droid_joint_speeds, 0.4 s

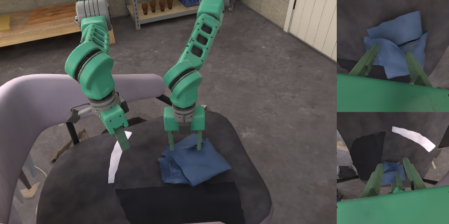R joints -7 15 21 66 139 130 24, 528 -143 623, -4 9 -99, -89 -45 0, 50. L joints -24 -2 51 33 29 -96 47, 473 32 517, 3 0 -100, 10 99 0, 70. Torso joints 106. Base. Camera 1064 -16 1171, -76 1 -65, 6 100 -7

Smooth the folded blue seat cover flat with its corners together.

[0.00, 0.00, 0.00, 0.00, 0.00, 0.00, 0.00, 0.52, -0.02, 0.17, -0.21, -0.12, -0.09, 0.21, -0.06, 0.33, 0.000, 0.000, 0.000, 0.000]
